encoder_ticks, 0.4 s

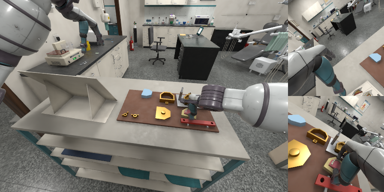R joints 121 45 -106 119 44 -69 85, 718 -104 30, 5 0 -100, 100 2 5, 20, tips 24 30 134, 26 87 135, 9 54 87. L joints 97 61 -30 100 66 -98 23, 736 460 348, 0 0 -100, -100 0 0, 119, tips 21 14 152, 30 -130 154, 6 -130 154. Torso joints 422. Camera 223 25 506, 75 22 -63, 29 -96 0
3428,2565,842,3397,2549,1266,3016,20,24,30,134,26,87,135,9,54,87,3147,2741,1709,3182,2803,930,2308,119,21,14,152,30,-130,154,6,-130,154,422

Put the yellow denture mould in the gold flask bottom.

3429,2565,844,3398,2552,1265,3013,5,26,52,125,29,66,126,9,54,81,3143,2743,1708,3183,2803,932,2309,119,21,14,152,30,-130,154,6,-130,154,424
